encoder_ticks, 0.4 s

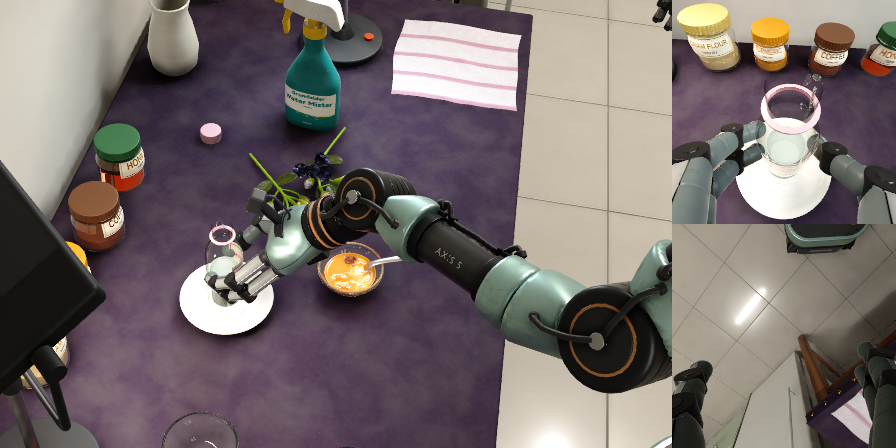R joints 27 0 87 0 -114 -90, 544 -237 173, 0 0 -100, 0 100 0, 126, tips 0 -75 146, 12 74 147, -12 74 147. L joints 4 30 77 -8 -48 146, 548 576 78, 52 53 -67, 71 -71 -1, 37, tips 0 30 145, 12 -24 146, -12 -25 147. Torso joints 789. Camera -157 951 1037, 53 -41 -74, -57 -82 4
2354,2047,3043,2046,747,1023,126,0,-75,146,12,74,147,-12,74,147,2089,2394,2921,1956,1503,3706,37,0,30,145,12,-24,146,-12,-25,147,789

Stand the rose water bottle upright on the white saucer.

2355,2047,3042,2046,747,1023,126,0,-75,146,12,74,147,-12,74,147,2094,2384,2900,1943,1519,3710,23,0,3,135,12,-4,139,-12,-3,140,789
